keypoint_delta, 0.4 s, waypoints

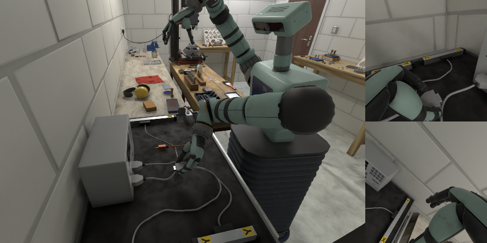R -12 103 751, 0 100 0, -100 0 -9, 81, tips 13 -10 103, 18 89 104, 3 89 105. L -6 408 413, -61 78 -14, -23 0 97, 17, tips 12 -18 105, 14 -56 106, 6 -38 53. Base. Camera 468, 0 51 86, 100 -1 0

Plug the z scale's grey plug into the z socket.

R500500500 L481488525505501487499501516t504478494i502521492m500500500
